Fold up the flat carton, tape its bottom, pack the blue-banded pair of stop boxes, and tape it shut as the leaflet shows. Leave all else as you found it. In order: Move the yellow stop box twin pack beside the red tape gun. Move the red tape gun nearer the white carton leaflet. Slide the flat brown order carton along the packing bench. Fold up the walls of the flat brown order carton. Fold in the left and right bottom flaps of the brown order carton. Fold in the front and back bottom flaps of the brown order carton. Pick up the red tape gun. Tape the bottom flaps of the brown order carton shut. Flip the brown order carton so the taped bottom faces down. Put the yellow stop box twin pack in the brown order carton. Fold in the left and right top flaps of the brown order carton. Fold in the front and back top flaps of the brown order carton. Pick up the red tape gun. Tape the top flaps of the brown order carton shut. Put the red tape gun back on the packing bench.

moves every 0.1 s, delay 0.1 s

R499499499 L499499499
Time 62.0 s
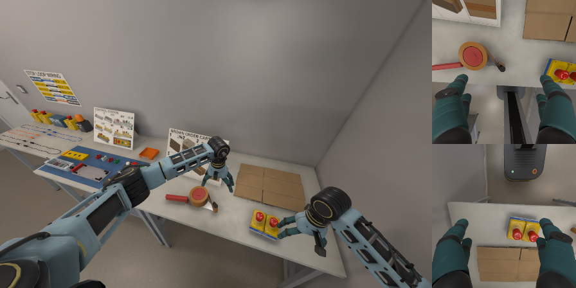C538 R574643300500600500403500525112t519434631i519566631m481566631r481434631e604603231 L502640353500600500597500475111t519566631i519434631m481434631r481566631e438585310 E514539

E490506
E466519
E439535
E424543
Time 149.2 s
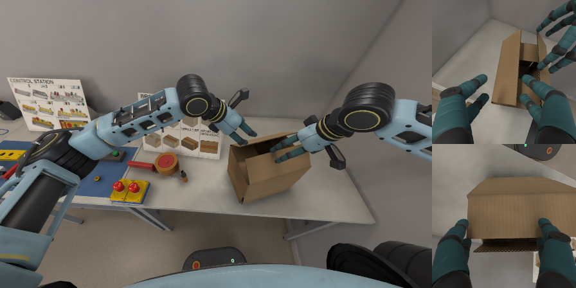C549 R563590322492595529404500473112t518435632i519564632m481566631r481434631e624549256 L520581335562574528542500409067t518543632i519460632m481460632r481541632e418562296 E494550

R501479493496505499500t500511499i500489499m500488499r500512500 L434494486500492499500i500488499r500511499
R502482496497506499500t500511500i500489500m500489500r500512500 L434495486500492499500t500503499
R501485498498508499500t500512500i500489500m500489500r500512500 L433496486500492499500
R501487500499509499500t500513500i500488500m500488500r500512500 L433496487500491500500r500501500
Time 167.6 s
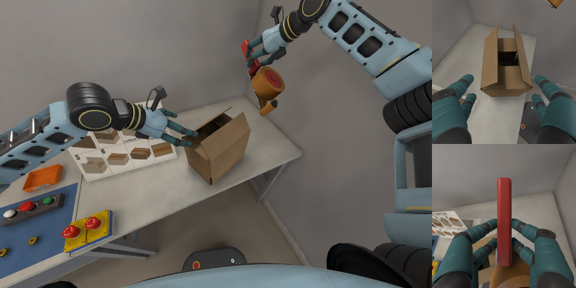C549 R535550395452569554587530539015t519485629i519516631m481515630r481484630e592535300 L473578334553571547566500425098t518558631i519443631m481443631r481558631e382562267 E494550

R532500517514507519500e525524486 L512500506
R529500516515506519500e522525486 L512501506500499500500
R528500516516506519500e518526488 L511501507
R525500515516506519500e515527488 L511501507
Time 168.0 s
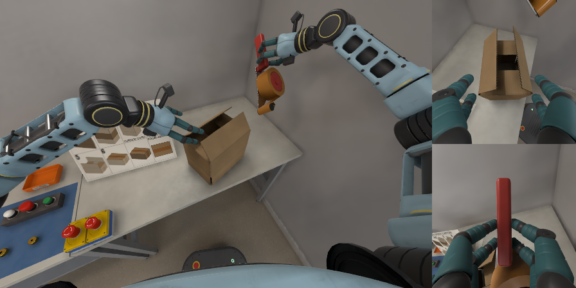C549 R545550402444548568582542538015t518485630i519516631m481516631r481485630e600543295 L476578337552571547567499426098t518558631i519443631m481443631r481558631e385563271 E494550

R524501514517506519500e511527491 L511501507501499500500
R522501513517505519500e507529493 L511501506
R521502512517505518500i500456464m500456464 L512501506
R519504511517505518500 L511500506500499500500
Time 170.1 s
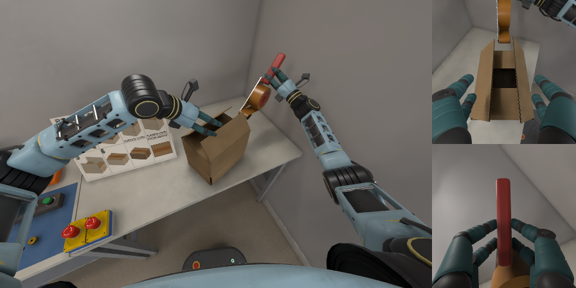C549 R562572414451475583555565552015t518485630i519516631m481516631r481485630e587589291 L490580345551571549569500427098t518558631i519443631m481443631r481558631e398564283 E494550

hold
hold
L499499499
hold
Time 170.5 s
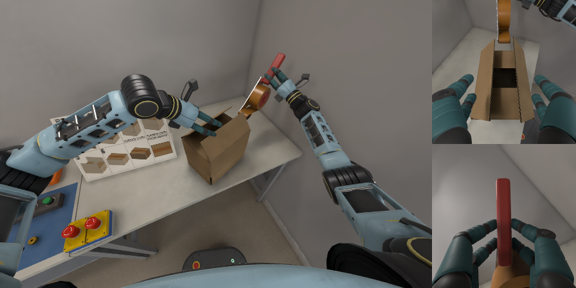C549 R562572414451474583554566552015t518485630i519516631m481516631r481485630e586590291 L490580345551571549569500427098t518558631i519443631m481443631r481558631e398564283 E494550

hold
R498504498499500502500 L496511497500499499500t500489500i500511500m500511500r500489500
R497512497498500503500e488507501 L493524496500498499500t500490502i500514502m500513502r500486502
R495518497498500503500 L493534496t500496500i500504500m500503500r500496500
R494520497497500503500 L495538496t500496499i500503499m500502499r500496499
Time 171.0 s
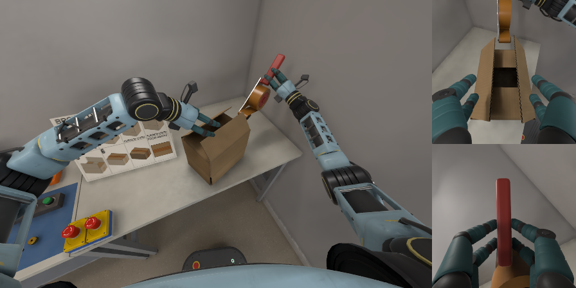C549 R562574414451474583554567552015t518485630i519516631m481516631r481485630e585590291 L489583346551571549569500428084t518550631i519450632m481450632r481551632e397566282 E494550

R494521497497500503500 L497535497t500498499i500501499
R495521497497500503500 L499531498t500497500m500502499r500502500
R495521497497500503500 L499527498t500494501i500509501m500508501r500490501e500509496
R495521498497500503500 L499525499t500499500i500501500m500503500r500497500e500507497
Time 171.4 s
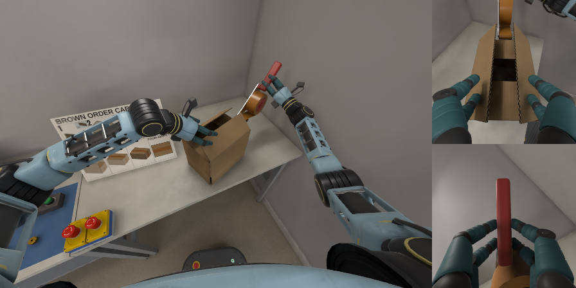C549 R560581413452475584552569550015t518485630i519516631m481516631r481485630e582593290 L488594345551570549570500429077t518547631i519453631m481451631r481549631e396571279 E494550

R494521498497500503500 L499525499m500503500r500495500
R494521498497500503500 L499525499
R492517496497500503500 L499520499
R491512494497500503500 Lm500498500
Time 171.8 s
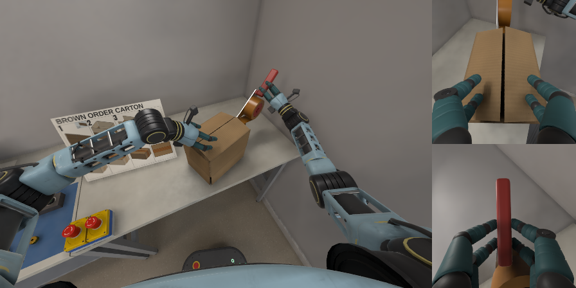C549 R559588413452476585550572548015t518485630i519516631m481516631r481485630e579595290 L488600345551570550570500429074t518546631i519455631m481456631r481545631e395573279 E494550

R490507494495500505500 Li500499500
R492505496493500508500 Lm500497500r500501501
R493503499490500511500 Lm500496500r500502501
R493503501487499513500t501528485m500455464r500540470 L498508500
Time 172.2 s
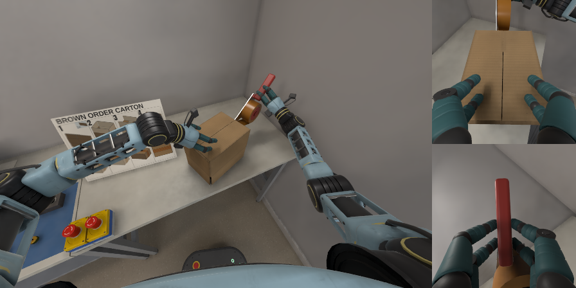C549 R557592412454478586546576545015t518485630i519516631m481517631r481486630e578598289 L488602346551570550570500428075t518546631i519454631m481456631r481544631e395574279 E494550

R493503501486499514500r500538472 Lm500496501r500503501
R493503501486499515500 Lr500504501
R493502500489499512500m500451463r500534475 Lm500495501
hold
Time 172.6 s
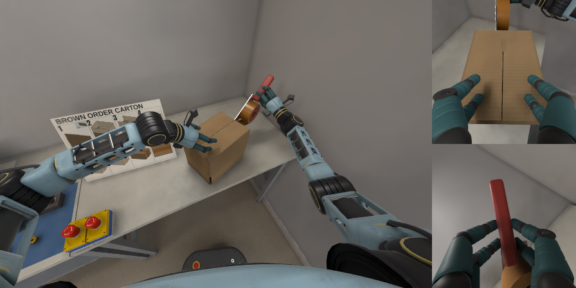C549 R556593413456482588536586535015t517485629i519516631m481522632r481491628e579598288 L488602345551570550570500428076t518546631i519454631m481456631r481544631e394573278 E494550

Rm500449462r500531478 Lm500494500r500504500
Lm500493500r500505500
hold
Rm499448461 Lm500492500
Lr500506500
R494498497 Lm500491500
R494493497m499448460r499530479
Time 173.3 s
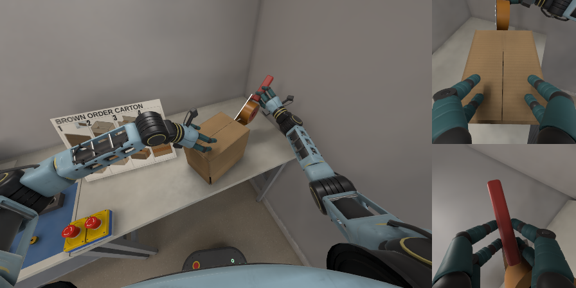C549 R555594413457483589533589532015t517485629i519516631m481523632r481492628e579597288 L487602345551570550570500429076t518546631i519454631m481456631r481545631e394573278 E494550

R495485497 Lm500490500r500507500
R495477497
R496472498t503527486i499455463m499448460r499529480 Lm500489499
R495471497497499503500 Lr500508500
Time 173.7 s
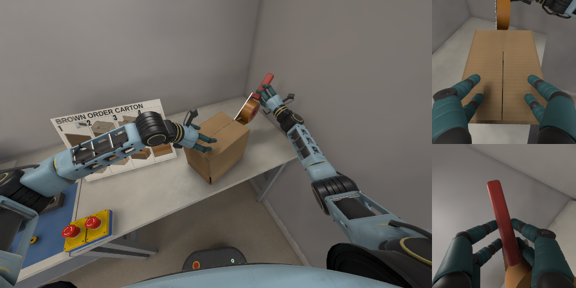C549 R555590413457484589533589532015t517485629i519516631m481523632r481492628e581597287 L487602345551570550570500429076t518546631i519454631m481456631r481545631e394573278 E494550

R494471496499499500500i499455463m499448459r499529480 Lm500488499
R492471493503499496500i499455463m499448459r499529481 Lr500508500
R491472489508499492500 Lr500508500
R489473486512499489500
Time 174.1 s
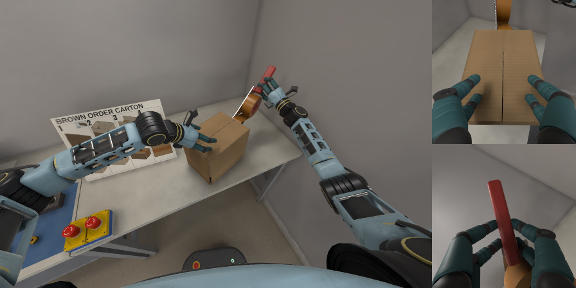C549 R555581412457483589536587534015t517485629i519516631m481523632r481492628e586594287 L487602345551570550570500428076t518546631i519454631m481452631r481546631e395573278 E494550

R488473485514499487500i499455463m499449459r499530481
R488473485515499485500i499455463m499449459r499530480 Lm500496500
R488473485516499485500i499455463m499449460r499531480 Lm500497500r500505500
R488474485516500484500i499455462m499450460r499532479 Lm500499500r500504500
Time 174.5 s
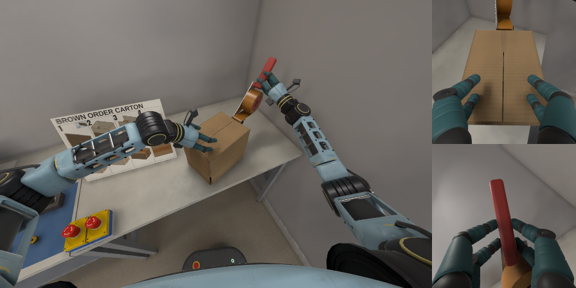C549 R552573408453477585548574547015t518485629i519516631m481521631r481490629e587595286 L488602346551570550570500429076t518546631i519454631m481448631r481549631e395573278 E494550

R488475485515500485500i499455462m499451460r499533478 Lm500500501r500503499
R486477484515500485500i499455462m499451458r499535477 Lm500501500r500502499
R483479482514500487500i499456464m499452459r499537475 Lm500502500
R480481481513500488500i499457465m499454460r499539473 Lm500503500r500501500
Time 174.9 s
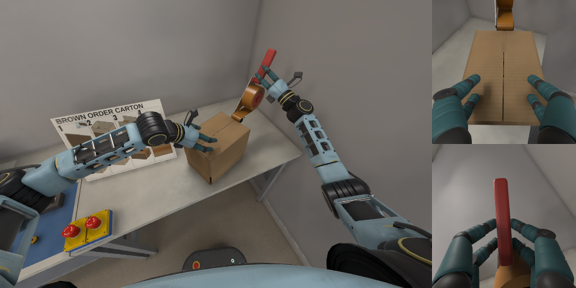C549 R548565404448471581560555558015t519484630i519515630m481517630r481486631e586596285 L488602346551570550570500429076t518546631i519454631m481449631r481549631e395574278 E494550

R479483480512500488500t500529484i499458466m499455461r499540473 Lm500504500
R478483479512499488500i499458466m499455461r499540472 Lm500504501r500499501
R478484479512499488500 Lm500505501r500498501
R478485478512499488500 Lm500506501r500497501
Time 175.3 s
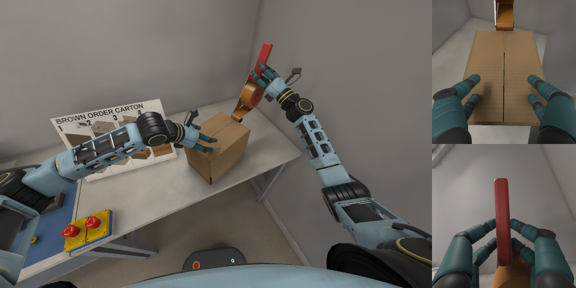C549 R542560397444468577567537564015t519483630i519514630m481516630r481485631e587598283 L488602346551570550570500429076t518546631i519454631m481449630r481550630e395574278 E494550

R477488478512500488500
R477490478512500488500 Lm500507501r500496501
R476491478512500488500 Lm500508501r500495501
R476493477512500488500 Lm500509502r500494501
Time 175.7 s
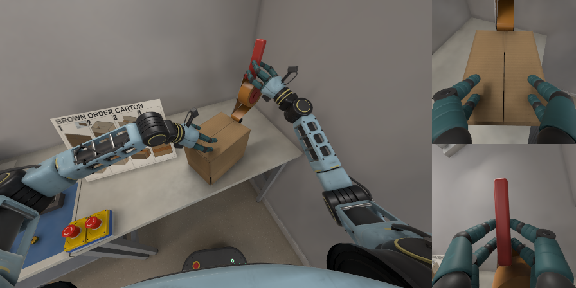C549 R534555390439466572571517568015t518483630i519514630m481516630r481485631e587600281 L488602346551570550570500429076t518546631i519454631m481450630r481550631e395574278 E494550

R476493477512499488500 Lm500510502r500493501
R476493477512499489500t501530484i499458467m499455462r499540472
R476495477511499489500 Lm500511501r500492501
R475497477511499490500 Lm500512501r500491501
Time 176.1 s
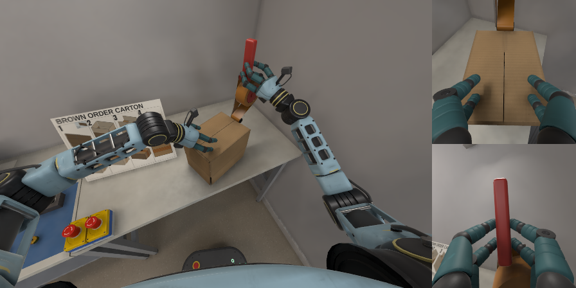C549 R528554384435466567572500570015t518483630i519514630m481516630r481485631e587601279 L488602346551570550570500429076t518546631i519454631m481450631r481550631e395574279 E494550

R475499477510500490500 Lm500513501r500490501
R475500477510500490500 Lr500489501
R475501476510500490500 Lm500514501
R474503475509499491500 Lm500515501r500488501
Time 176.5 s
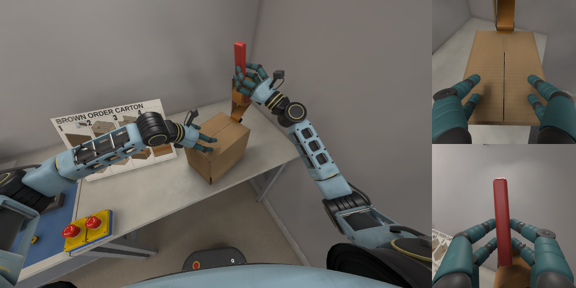C549 R521553377431466563571482568015t519483630i519514630m481517630r481486631e587602277 L488602346551570550570500429076t518546631i519454631m481450631r481550631e395574279 E494550

R472505473508499492500 Lm500516501r500487501
R471509472506499493500 Lr500486501
R470512471505500494500e507500492 Lm500516500
R469512471504500496500e512496494 Lm500516500r500487500
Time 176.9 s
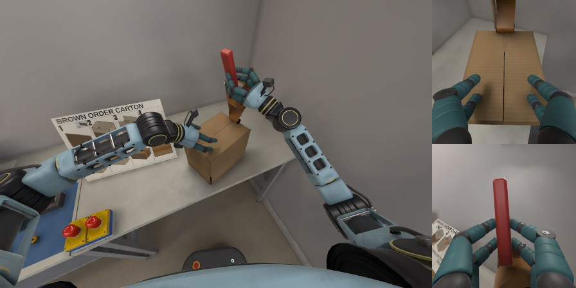C549 R512554369427467560568468566015t519483631i519514630m481517630r481486631e588603276 L488602346551570550570500429076t518546631i519454631m481452631r481549631e395574279 E494550

R466509470503499498500t500530483i499458468m499454462r499539473e526477506 Lr500487500
R466508469i499459468m499454462r499538474e539454519
R468509470499500500500e537448524
R477509475498500500500e524460518 L496503503500500499500
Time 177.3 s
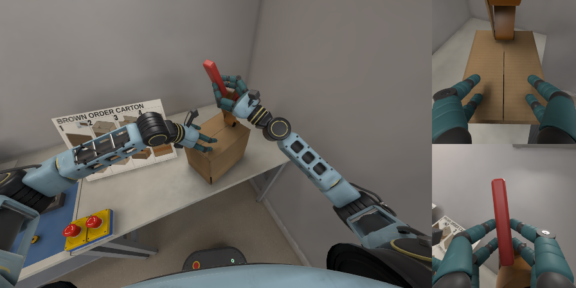C549 R501556359425467557566460564015t518483630i519514630m481518630r481487630e595597277 L488602346551570550570500429076t518546631i519454631m481454631r481546631e395574279 E494550

Re511479509 L489494507502501497500
Ri499459468m499453461r499536475 L480489514505503493500
R497504498 L471489521509505489500m500507500
Ri499459468m499452461r499535476 L464492527512507486500m500494500r500506500
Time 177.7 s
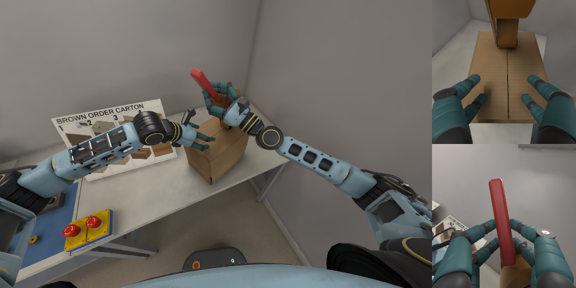C549 R496557353425467557566459563015t518483630i519514630m481519631r481488630e602587282 L486601348553568551569500428076t518546631i519454631m481464631r481537631e394573277 E494550

L460497529513508485500m500489500r500509500
L460500530513507485500m500489500r500510500
L463503527512505486500
L471508522510503490500m500496500
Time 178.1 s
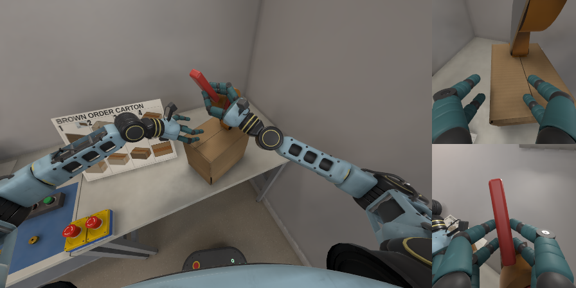C549 R495558352424468557565458563015t517483630i519514630m481519631r481488630e602586282 L475599356567552552562498422076t518546631i519454631m481458631r481543631e388574270 E494550

L482515513507502494500
Rt502531483i499459468m499452460r499535476 L492517506
Ri499459468m499452460r499535476 L498513502502500499500
Ri499459468m499452460r499535476
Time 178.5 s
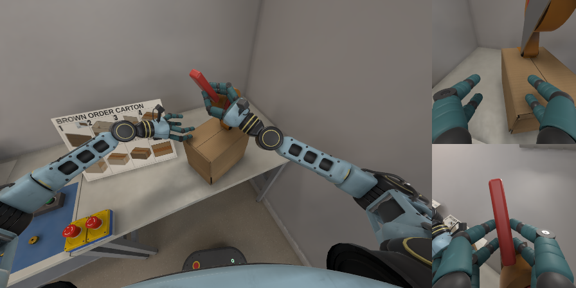C549 R496558352424468557565458563015t518483630i519514630m481519631r481488630e602586282 L467602362573541554560499420076t518546631i519454631m481454631r481547631e388578267 E494550

Ri499459468m499452460r499535476
Ri499459468m499452460r499535476 L500508500
Ri499459468m499452460r499535476
R499504500i499459468m499452460r499535476 Lr500498501
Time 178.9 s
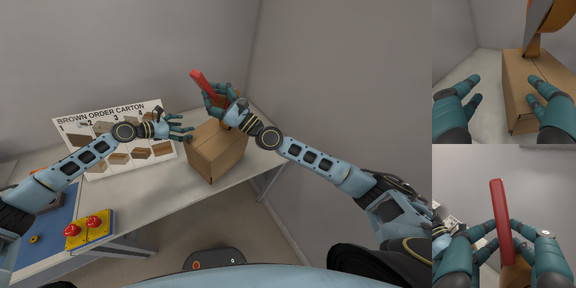C549 R495558353424468557565458563015t518483630i519514630m481519631r481488630e602587282 L467602363574539555560498420076t518546631i519454631m481454631r481547631e388579267 E494550

R489504490497500502500i499459468m499452460r499535476
R477504478i499459468m499452460r499535476 L501507499
R468504469498500501500i499459469m499452460r499535477
R463505465i499459469m499452460r499535477
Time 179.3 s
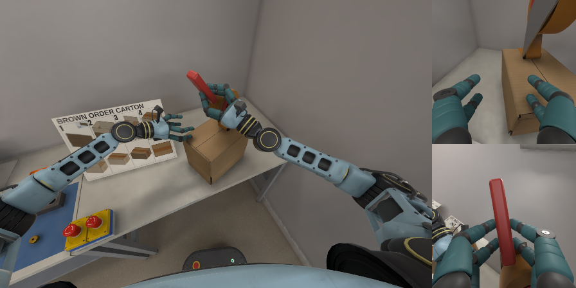C549 R492558350424467557565458563015t518483630i519514630m481519631r481488630e601586284 L467602363574539554560498420076t518546631i519454631m481454631r481547631e388579267 E494550

R462506463498500500500i499459469m499452460r499535477 Lr500497501
R462506462498500500500i499459469m499452460r499535477
R462506462498500500500i499459469m499452460r499535477
R461505462498499500500i499459469m499452460r499535477
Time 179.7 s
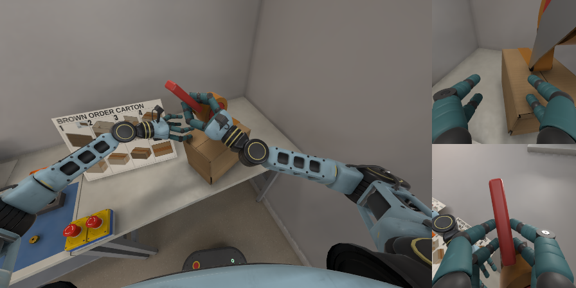C549 R481558338424467557565456562015t518483630i519514630m481519631r481488630e596585289 L467602363574539554560498420076t518546631i519454631m481454631r481547631e388579267 E494550

R461505462498499500500i499459469m499452460r499535477 Lr500497501
R461505463498499499500i499459469m499452460r499535477
R464506465501500497500i499459469m499452460r499535477
R467506468504500494500i499459469m499452460r499535477 Lr500496501
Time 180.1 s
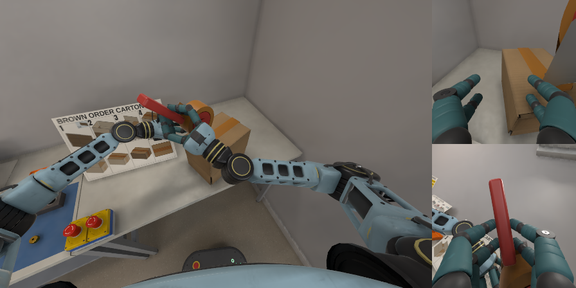C549 R467559325423468556564452561015t518483630i519514630m481519631r481488630e583589294 L467602363574539554560497420076t518546631i519454631m481454631r481547631e388579267 E494550

R470506471508499490500i499459469m499452460r499535477
R473506474510499488500i499459469m499452460r499535477
R477509477511499487500i499458468m499452458r499537475
R480512479512500488500i499460471m499459464r499545468
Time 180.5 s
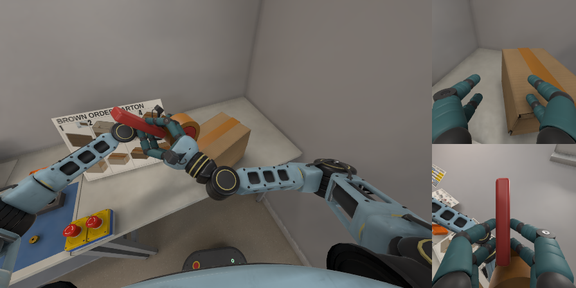C549 R458561316420472553559442557015t519482630i519513629m481513629r481482632e577589297 L467602363574539554560497420076t518546631i519454631m481454631r481548631e388579267 E494550

R483517482511500489500t499532482i499461472m499460465r499546467 Lr500495501
R485522484510500490500i499462473m499460465r499546467
R488524487509500490500 Lr500494500
R492526491509500491500
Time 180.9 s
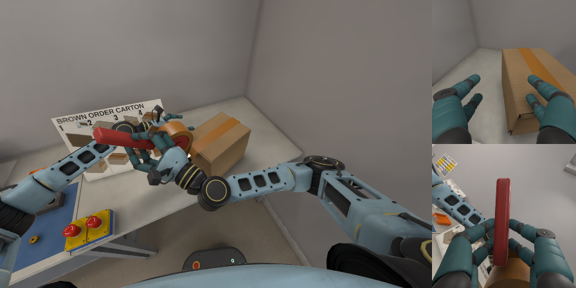C549 R452566310417475550551429549015t519482631i519513629m481512628r481481632e572589299 L467602363574539554560497420076t518546631i519454631m481454631r481547631e388579267 E494550

R497526496508500491500
R500526499508499492500
R502523500510499489500t500533481i499462473m499460466r499546467
R501519498513500487500
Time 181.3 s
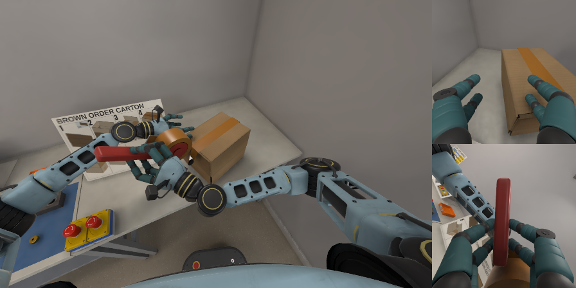C549 R450575308415478549544421542015t519482631i519513629m481512628r481481632e571590298 L467602363574539554560497420076t518546631i519454631m481454631r481546631e388579267 E494550

R501515497515500485500
R500514496516500484500 Lr500496501
R500515496514500485500i499462474m499460467r499546467
R501516497512500488500
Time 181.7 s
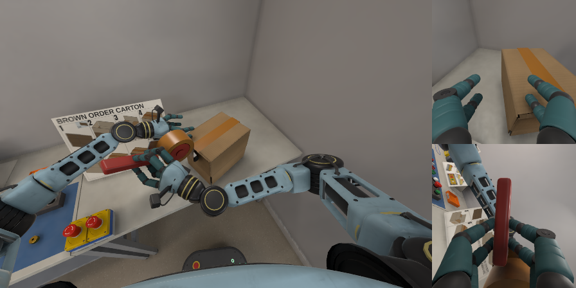C549 R450581307412484546532410530015t519482631i519513629m481512628r481481632e572587300 L467602363574539554560497420076t518546631i519454631m481454631r481546631e388579267 E494550

R502519499508500491500i499462474m499463469r499548466
R502518501
R503506502 Lr500496501
R503490502m499465471r499549465
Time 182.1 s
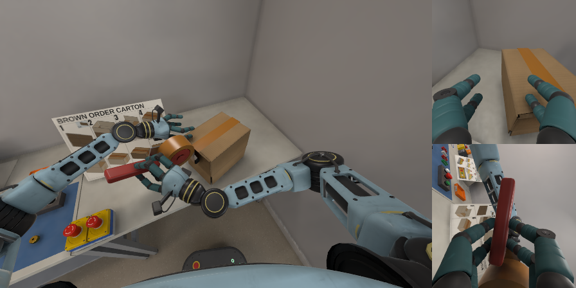C549 R449586306411488544524405523015t520482631i519513629m481509627r481478633e572586301 L467602363574539555560497420076t518546631i519454631m481454631r481546631e388579267 E494550

R503477502
R502471501
R502469501
R502468502502501499500t498533480i500463475m500466472r500550463
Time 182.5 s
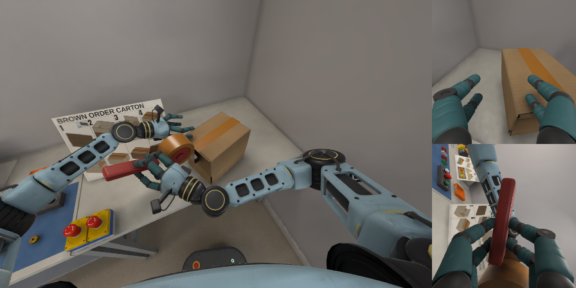C549 R450582306411489544523405523015t520482631i519513629m481509627r481478633e572584302 L467602363574539555560497420076t518546631i519454631m481454631r481546631e388579267 E494550

R503471504498501503500
R504474506493501507500
R505478508489501512500
R506479509486500515500i500464477m500464473
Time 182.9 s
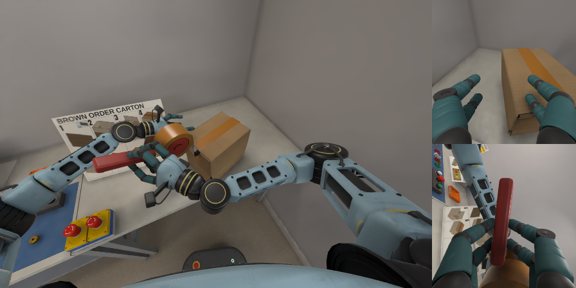C549 R450573307412487545526407525015t519482631i519512628m481510627r481479632e572581304 L467602363574539554560497420076t518546631i519454631m481454631r481546631e388579267 E494550

R510474513484500517500
R517467519483500517500
R525459526483500518500r500549462
R533455532483500518500
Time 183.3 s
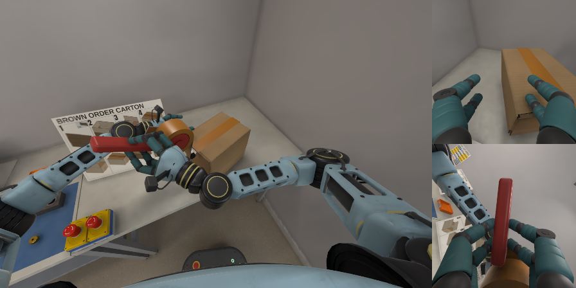C549 R452565310414480548542419541015t519482631i519513629m481510628r481480632e574584301 L467602363574539554560497420076t518546631i519454631m481454631r481546631e388579267 E494550

R540461538485500517500 L502504499
R545471543486500515500 L502501499
R548479546487500514500 L502497499r500497500
R550484548487501513500 L502494499
